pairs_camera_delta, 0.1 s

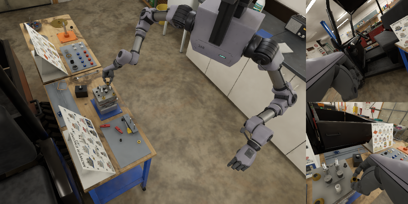R -308 -139 1447, -11 89 45, -94 -24 23, 4, tips 16 34 124, 22 61 126, 5 45 66, -12 42 58, -28 40 53. L 386 317 1054, -38 71 60, 57 -33 75, 0, tips 21 -44 80, 20 -47 125, 5 -44 74, -11 -40 66, -27 -37 60. Base. Camera 1256, 9 -61 -78

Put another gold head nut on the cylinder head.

R: position x=+0 y=+2 z=+2 grip=-4 thumb thumb_x=+0 thumb_y=+5 thumb_z=-1 index index_x=+0 index_y=-6 index_z=-2 middle middle_x=+0 middle_y=-1 middle_z=+1 ring ring_x=+0 ring_y=+0 ring_z=+1 little little_x=+0 little_y=-1 little_z=+1 | L: position x=+0 y=+0 z=+0 thumb thumb_x=+0 thumb_y=-1 thumb_z=+0 index index_x=+0 index_y=+0 index_z=+0 middle middle_x=+0 middle_y=+0 middle_z=+0 ring ring_x=+0 ring_y=+0 ring_z=+0 little little_x=+0 little_y=+0 little_z=+0
